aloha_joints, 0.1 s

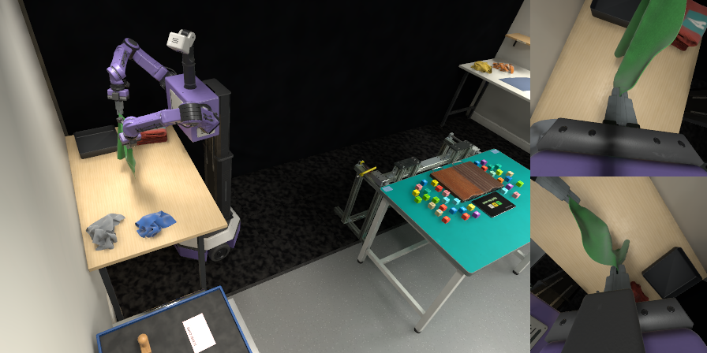R joints 138 49 68 121 -33 -90 38, 410 -114 1181, 14 18 -97, 82 -58 1, 2. L joints 144 38 37 120 137 43 -61, 439 68 1089, 5 -53 -85, -100 -6 -2, 2. Torso joints 811. Base. Camera 761 1651 2219, -47 -60 -65, -83 56 8
[2.505, 0.657, 0.649, 2.086, 2.398, 0.747, -1.070, 0.02, 2.408, 0.848, 1.179, 2.113, -0.577, -1.569, 0.660, 0.02, 0.811, 0.000, 0.000, 0.000]

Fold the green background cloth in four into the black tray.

[2.538, 0.546, 0.688, 1.998, 2.371, 0.913, -1.111, 0.01, 2.339, 0.924, 1.188, 2.116, -0.599, -1.587, 0.436, 0.00, 0.811, 0.000, 0.000, 0.000]
